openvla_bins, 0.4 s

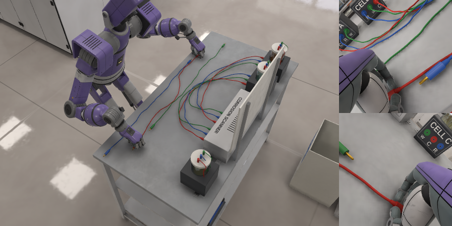R -170 165 1593, 0 68 73, 91 30 -28, 2, tips 17 34 107, 18 59 108, 6 43 74, -10 40 66. L 181 -359 2004, 8 58 81, -77 -48 43, 1, tips 17 -34 107, 18 -58 108, 7 -43 74, -10 -40 66. Base. Camera 1331, -3 -63 -78

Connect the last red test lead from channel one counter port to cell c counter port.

135 109 110 126 122 118 0 130 144 118 132 112 117 128 128 124 128 128 125 129 123 94 127 137 137 1 131 114 118 132 141 118 128 128 125 128 128 126 128 128 128
